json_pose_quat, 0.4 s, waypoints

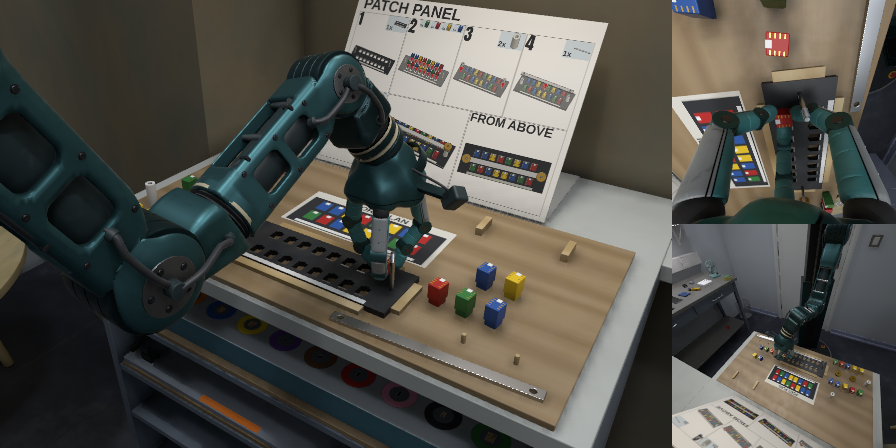R 457 -280 37, 0 0 -100, -44 90 0, 15, tips 0 -18 152, 15 8 151, -11 6 149. Base. Camera -178 -289 464, 86 9 -51, 10 -99 0
{"arm": {"position": [0.457, -0.280, 0.037], "rotation": [0.000, -0.225, 0.974, -0.001], "gripper": 0.015, "thumb": [0.000, -0.018, 0.152], "index": [0.015, 0.008, 0.151], "middle": [-0.011, 0.006, 0.149]}, "base": [0.000, 0.000, 0.000]}

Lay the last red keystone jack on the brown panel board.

{"arm": {"position": [0.458, -0.278, 0.039], "rotation": [-0.001, -0.224, 0.975, -0.003], "gripper": 0.012, "thumb": [0.000, 0.009, 0.136], "index": [-0.016, -0.010, 0.126], "middle": [0.013, -0.007, 0.131]}, "base": [0.000, 0.000, -0.001]}
